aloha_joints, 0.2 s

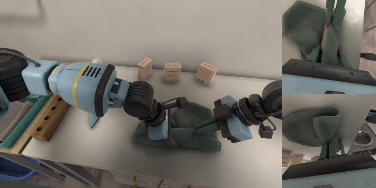R joints 133 56 -116 122 -71 43 -36, 427 -141 885, 0 56 -83, -100 0 0, 4. L joints 114 22 -102 111 80 -45 1, 415 -68 842, 0 -56 -83, -100 0 0, 54. Torso joints 380. Base. Head 9 49. Camera 201 12 1280, 65 10 -75, 15 -99 0
[1.991, 0.385, -1.775, 1.939, 1.396, -0.786, 0.014, 0.49, 2.314, 0.973, -2.033, 2.134, -1.247, 0.755, -0.625, 0.03, 0.380, 0.000, 0.000, 0.000, 0.152, 0.849]

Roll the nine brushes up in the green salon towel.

[1.989, 0.384, -1.775, 1.937, 1.400, -0.786, 0.012, 0.49, 2.306, 0.968, -2.033, 2.127, -1.249, 0.751, -0.630, 0.03, 0.380, 0.000, 0.000, 0.000, 0.154, 0.849]
